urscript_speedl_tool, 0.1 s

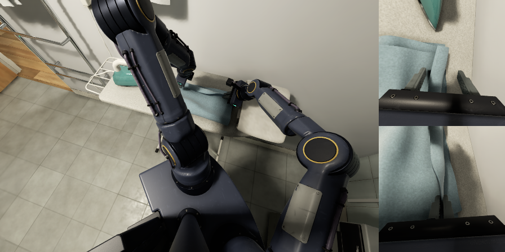R 186 640 485, -35 80 49, 35 -37 86, 5. L -35 621 581, -10 90 43, 36 -37 86, 70. Camera 1583, 0 90 44, 100 0 0

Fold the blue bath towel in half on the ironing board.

speedl(in_tool([0.000, 0.000, 0.000, 0.00, 0.00, 0.00]), a=5) # right
rq_move(255) # right
speedl(in_tool([-0.034, 0.066, -0.080, 0.22, -0.25, -0.05]), a=5) # left
rq_move(92) # left
